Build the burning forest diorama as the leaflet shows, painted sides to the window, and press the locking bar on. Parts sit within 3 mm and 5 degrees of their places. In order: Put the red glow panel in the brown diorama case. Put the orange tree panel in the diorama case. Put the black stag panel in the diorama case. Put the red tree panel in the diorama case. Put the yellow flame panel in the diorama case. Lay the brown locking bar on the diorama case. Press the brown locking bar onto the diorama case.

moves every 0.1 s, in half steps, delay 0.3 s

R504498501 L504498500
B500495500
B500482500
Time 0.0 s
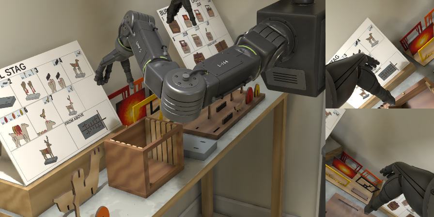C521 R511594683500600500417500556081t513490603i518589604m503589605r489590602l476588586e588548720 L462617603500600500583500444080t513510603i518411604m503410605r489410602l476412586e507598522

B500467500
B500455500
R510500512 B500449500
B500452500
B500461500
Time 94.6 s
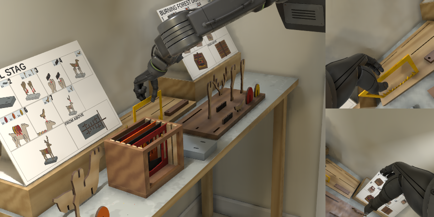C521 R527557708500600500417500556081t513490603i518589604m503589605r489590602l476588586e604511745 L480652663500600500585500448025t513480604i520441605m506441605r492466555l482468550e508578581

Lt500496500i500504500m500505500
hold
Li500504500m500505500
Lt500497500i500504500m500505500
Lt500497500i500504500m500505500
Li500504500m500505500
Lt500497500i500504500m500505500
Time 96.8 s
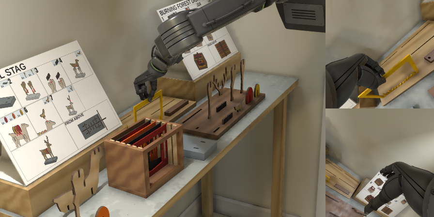C521 R527557708500600500417500556081t513490603i518589604m503589605r489590602l476588586e604511745 L480653663500600500585500448000t513467603i519458604m505458605r492466551l482467547e508579581

hold
L504494501r500499498l500499499
L504490501
L504484501
L503480499
L503476499e494484498
L503472499r500499499l500499499
L503464499
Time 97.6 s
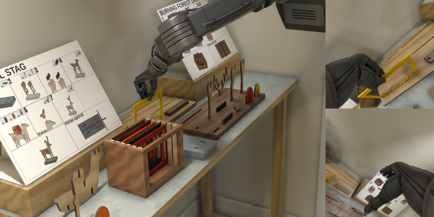C521 R527557708500600500417500556081t513490603i518589604m503589605r489590602l476588586e604511745 L480652663500600500585500448000t513467603i519458604m506458605r492465548l482465544e508578581

L503456497
L503444497
L504432500
L504422501
L503414503
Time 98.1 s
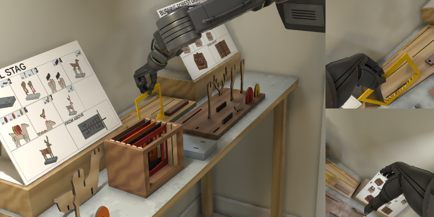C521 R527557708500600500417500556081t513490603i518589604m503589605r489590602l476588586e604511745 L480646663500600500585500448000t513467603i519457604m505458605r492465547l482465543e507575579

L503410503e495460492
L502408501
L500412500
L499418497t503472485m498517489r499499500
L499430497
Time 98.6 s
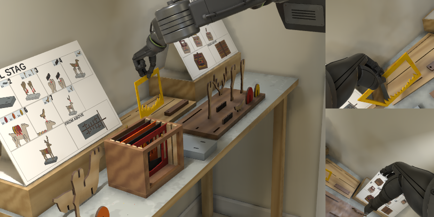C521 R527557708500600500417500556081t513490603i518589604m503589605r489590602l476588586e604510745 L480630663500600500585500448000t513467603i519457605m505458605r492464547l482465543e506569576

L503446499
L502464501
hold
Lt502471484
hold
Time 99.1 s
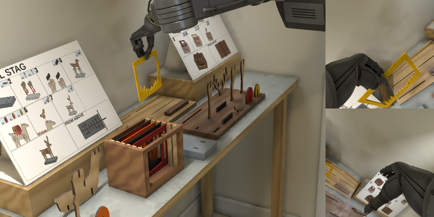C521 R527557707500600500417500556081t513490603i518589604m503589605r489590602l476588586e604510745 L479615662500600500585500448000t513467603i519457605m505459605r491464547l482464543e506562574

hold
L507496488500502500500
L511496476501504503500
L516494463503506503500
L517494453505508504500
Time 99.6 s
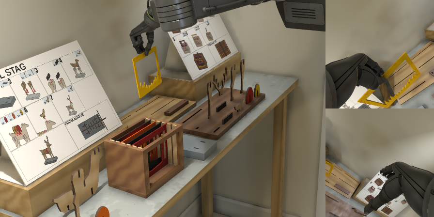C521 R527557708500600500417500556081t513490603i518589604m503589605r489590602l476588586e604510745 L479613662500600500585500448000t513467603i519457605m505459605r491464547l482464543e506562574

L520494446504510506500
L521496437504510506500
L520494428506512507500
L521494420506512507500
L521492414507514509500
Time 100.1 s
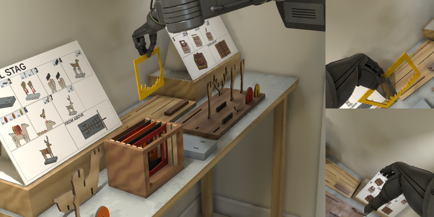C521 R527557707500600500417500556081t513490603i518589604m503589605r489590602l476588586e604510745 L482612654497600502582504443000t513467603i519457605m505459605r491464547l482464543e510560566

L523494408507514509500
L522494406507514509500t501471484
L523496404505514508500
L521496403504510506500e592468429
L519498401503506503500
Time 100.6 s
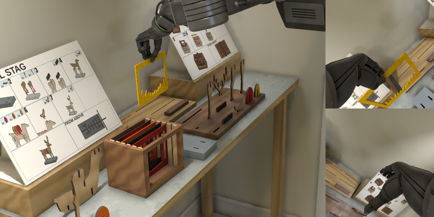C521 R527557707500600500417500556081t513490603i518589604m503589605r489590602l476588586e604510745 L485611637492599508576512437000t513467603i519457605m505459605r491464547l482464543e522556548

L518500400
L514500399
L512500402e583462465
L512498404
L510500410
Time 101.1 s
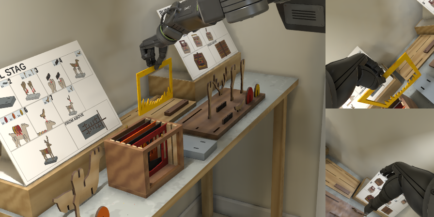C521 R527556707500600500417500556081t513490603i518589604m503589605r489590602l476588586e604511745 L489611617489599511572516433000t513467603i519457605m505459605r491464547l482464543e541548534

L508504414
L505504423
L500504430
L495508438e499446515
L488514445
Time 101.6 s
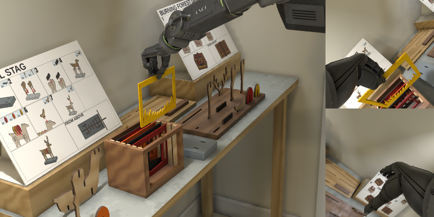C521 R527557707500600500417500556081t513490603i518589604m503589605r489590602l476588586e604511745 L490612598489599512572516433000t513467603i519457605m505459605r491464547l482464543e556539529

L486516452t500472484i498514493
L487516459
L493510474
Li499515492
hold
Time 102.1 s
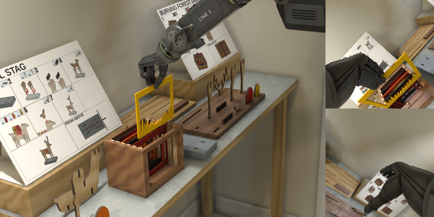C521 R527557708500600500417500556081t513490603i518589604m503589605r489590602l476588586e604511745 L488614587489599511573516433000t512467603i517457605m505459605r491464547l482464543e558531530

L504500500
Lt501472485i497513494m498517488
hold
Li496510495
L503498499499498502500t502471484i495507496m498519487e489484507
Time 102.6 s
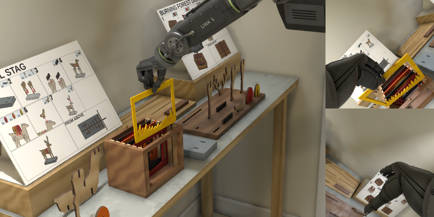C521 R527557708500600500417500556081t513490603i518589604m503589605r489590602l476588586e604511745 L487615584489599511572516433000t512467603i520458604m505458605r491464547l482464543e560535528

L501498498499494504500
L503498497499490504500t503472485i498512494e455426535
L503498499500488504500e429398561
L503502503500488504500i498514493m498519487e418404572
L503504510500488504500i500517492
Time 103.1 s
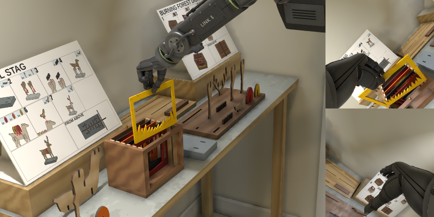C521 R527556707500600500417500556081t513490603i518589604m503589605r489590602l476588586e604511745 L487615583488599511574516434000t511467603i519457604m505458606r491464547l482464543e559533529

L502506507500490504500
L502504501499492502500i498514493
Li497511494
L505500498
hold
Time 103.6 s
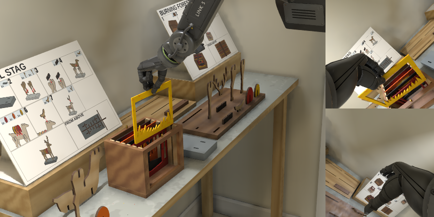C521 R527557708500600500417500556081t513490603i518589604m503589605r489590602l476588586e604511745 L487616584484598510578518441000t511467603i519458605m505458605r491464547l482464543e546517541

Lt503472485i499514493
Li499515492
hold
Li497512494
L502498501502502501500t502471484i497509495m498519486
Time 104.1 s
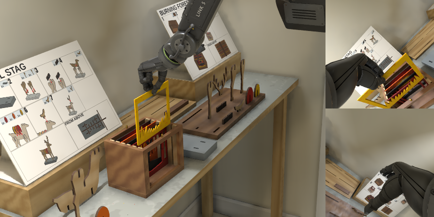C521 R527557707500600500417500556081t513490603i518589604m503589605r489590602l476588586e604511745 L487616584484598509579518442000t512467603i518457605m505459605r491464547l482464543e545516542

L502498501502504501500i496508496
L502498501504506501500
L504498501504506501500
L503498503504506501500t504472485i496511495m498519486
L503500503504506501500
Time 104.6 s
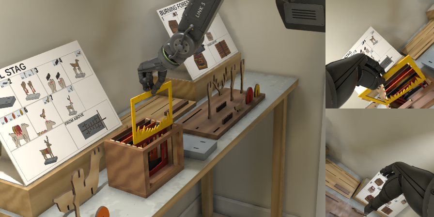C521 R527557707500600500417500556081t513490603i518589604m503589605r489590602l476588586e604511745 L487616584484598510578519441000t511467603i521458604m505458605r491464547l482464543e545517541

Li498514494
L504500501502504501500i500517491m498518487
hold
hold
Lt500471484i497513493m498517488
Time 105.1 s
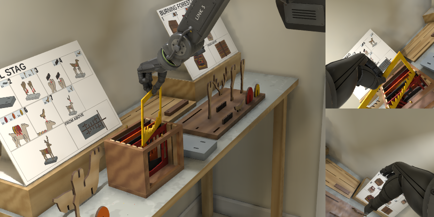C521 R527557707500600500417500556081t513490603i518589604m503589605r489590602l476588586e604511745 L487617584484598513576521438000t513467603i515456605m505460604r491464547l482464543e548520538

Li497511495
hold
Li496509496
L502498501498500499500i497512494
L502498501495500496500
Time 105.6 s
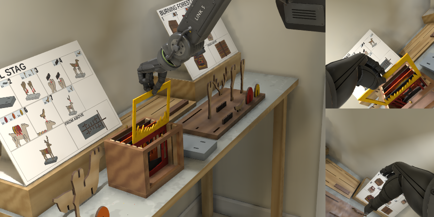C521 R527557707500600500417500556081t513490603i518589604m503589605r489590602l476588586e604511745 L487617584484598514575521438000t513468604i521458604m505459605r491464547l482464543e548520537

L502498501494500493500
L502498501493500491500i495509496
L500498500493498489500
L500498500493498489500i496510495
L502498501495500492500i497515492
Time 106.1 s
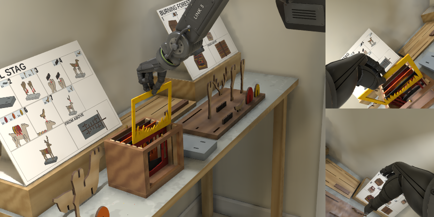C521 R527557707500600500417500556081t513490603i518589604m503589605r489590602l476588586e604511745 L487617584486598511576518437000t513468604i522458604m505459605r491464547l482464543e548520538

L502498501496500494500
L502498501497500497500i496513494
hold
hold
hold
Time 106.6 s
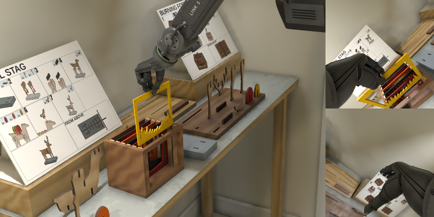C521 R527557707500600500417500556081t513490603i518589604m503589605r489590602l476588586e604511745 L487617584493599507577510437000t512467603i520457605m505459605r491464547l482464543e547519539

hold
L504498500t501476488i496508496m498515489
L504498500501500503500t500480491i497506497m498514491
L504496500503500503500t499482492m498513492
L504496500505500504500t499484494m498512493
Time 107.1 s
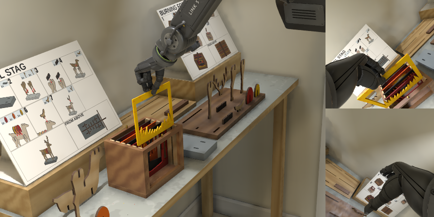C521 R527557707500600500417500556081t513490603i518589604m503589605r489590602l476588586e604511745 L486617584493600507577510437000t512467603i521457605m505459605r491464547l482464543e546519539

Lt499486494i498506497m498511493
L504498500503500503500i498505498e507510492
Lt499486495m498510494e500500500
L504496501t499487495e496496505
L504496501502502501500i499505498
